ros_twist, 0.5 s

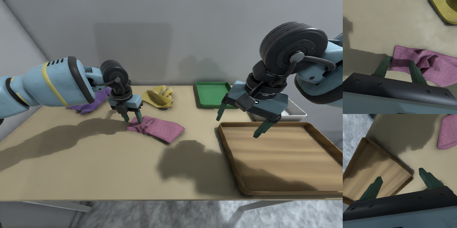R 459 -192 131, 0 0 -100, 56 83 0, 99. L 559 178 27, -1 -5 -100, -17 -99 5, 52. Base. Head 2 46. Camera 233 2 402, 70 2 -72, 3 -100 0

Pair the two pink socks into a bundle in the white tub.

right_twist: {linear: {x: 0.000, y: 0.000, z: 0.000}, angular: {x: 0.00, y: 0.00, z: 0.00}}
right_gripper: {position: 0.099}
left_twist: {linear: {x: 0.001, y: -0.001, z: -0.024}, angular: {x: 0.00, y: 0.00, z: 0.00}}
left_gripper: {position: 0.052}
cmd_vel: {linear: {x: 0.000, y: 0.000}, angular: {z: 0.000}}
head: {pan: 0.00, tilt: 0.00}
